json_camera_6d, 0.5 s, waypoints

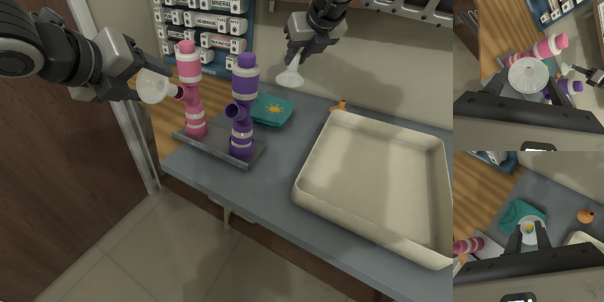R 174 -234 534, -11 21 97, 98 -13 14, 26. L -147 -129 401, 38 -8 92, 82 -43 -38, 75. Base. Head -15 43. Camera 394, 0 -73 -68
{"right": {"position": [0.174, -0.234, 0.534], "rotation": [-0.155, -0.969, 0.193, 0.982, -0.130, 0.136], "gripper": 0.026}, "left": {"position": [-0.147, -0.129, 0.401], "rotation": [-0.426, -0.899, 0.101, 0.820, -0.432, -0.375], "gripper": 0.075}, "base": [0.000, 0.000, 0.000], "head": [-0.260, 0.752]}

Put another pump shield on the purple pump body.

{"right": {"position": [0.174, -0.234, 0.534], "rotation": [-0.155, -0.969, 0.193, 0.982, -0.130, 0.136], "gripper": 0.000}, "left": {"position": [-0.142, -0.130, 0.413], "rotation": [-0.427, -0.899, 0.101, 0.820, -0.432, -0.376], "gripper": 0.065}, "base": [0.000, 0.000, 0.000], "head": [-0.260, 0.752]}
